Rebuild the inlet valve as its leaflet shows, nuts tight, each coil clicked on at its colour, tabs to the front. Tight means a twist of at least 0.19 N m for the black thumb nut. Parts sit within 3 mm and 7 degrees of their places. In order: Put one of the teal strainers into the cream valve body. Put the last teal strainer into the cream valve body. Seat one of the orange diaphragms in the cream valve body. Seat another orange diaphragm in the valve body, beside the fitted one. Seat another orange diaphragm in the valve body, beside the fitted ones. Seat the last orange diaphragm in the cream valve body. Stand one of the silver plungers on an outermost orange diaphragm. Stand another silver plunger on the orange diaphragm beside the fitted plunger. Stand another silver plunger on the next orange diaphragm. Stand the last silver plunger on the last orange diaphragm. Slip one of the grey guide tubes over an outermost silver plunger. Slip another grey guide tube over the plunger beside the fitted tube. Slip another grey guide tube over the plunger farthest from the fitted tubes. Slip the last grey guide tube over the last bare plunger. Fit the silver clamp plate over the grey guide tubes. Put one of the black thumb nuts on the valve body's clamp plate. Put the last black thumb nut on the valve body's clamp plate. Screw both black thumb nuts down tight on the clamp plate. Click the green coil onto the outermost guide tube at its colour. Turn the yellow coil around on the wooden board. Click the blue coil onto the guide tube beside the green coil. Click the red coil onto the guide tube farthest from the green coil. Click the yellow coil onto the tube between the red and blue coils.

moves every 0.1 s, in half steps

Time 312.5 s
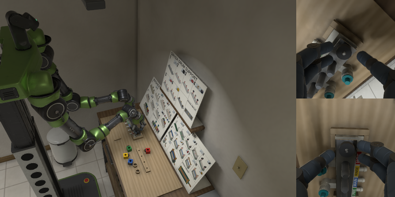C540 R490818532500600500414500448034t500475645i512525647m488526647e414764461 L472818576500600499556500583035t500526645i512474647m488474647e376765545

L496498500
Rm500499500
R496498498500498500500
hold
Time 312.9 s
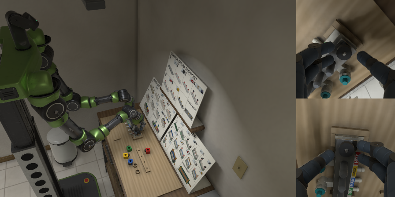C540 R490818531500600500417500445035t500474645i512525647m488525647e414764460 L472817576500600499552501585034t500526645i512475647m488475647e377765545

hold
R500504500m500499500 L500504498t500499500i500501500m500501500
R500508500t500501500i500499500 L498508498
R500510500 L498510498
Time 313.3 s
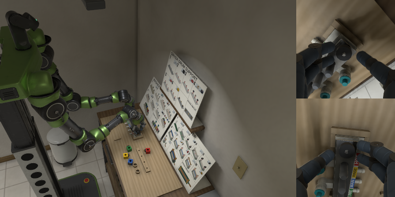C540 R490819532500600500417500445034t500474645i512525647m488525647e414764460 L472818576500600499552501585033t500525645i512475647m488475647e377765545

R498510500 L498512498
R498510500 L498510500
Rt500504500i500496500m500496500 L498508500t500496500i500504500m500504500
R498504498t500511500i500488500m500488500 L500502500t500488500i500512500m500512500
